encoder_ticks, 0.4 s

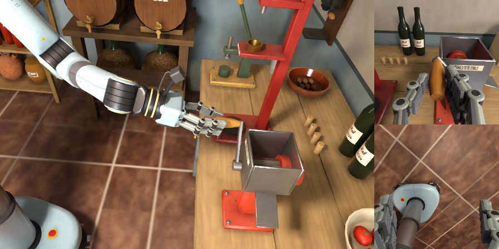R joints 30 0 86 0 -115 0, 515 -240 1060, 0 0 -100, 0 -100 0, 104. L joints 16 23 92 -34 -56 -124, 600 544 1177, 67 69 -26, 71 -70 -1, 24. Torso joints 662. Camera 871 154 1631, -49 51 -71, 67 74 7
2384,2048,3025,2048,737,2048,104,2226,2312,3094,1658,1410,636,24,662

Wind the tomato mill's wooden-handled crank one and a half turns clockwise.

2385,2049,3021,2049,739,2049,104,2353,2178,2983,1550,1431,602,1,662
